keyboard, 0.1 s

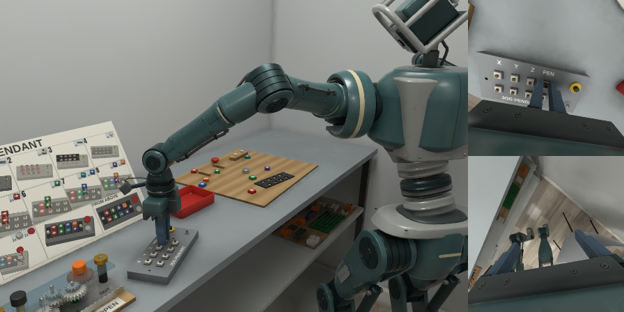R 662 344 1420, 0 100 0, 98 0 18, 110. L -174 511 863, -1 100 0, 24 0 97, 12. Base. Camera 549, 0 33 95, 100 0 0

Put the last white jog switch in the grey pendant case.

L> z14
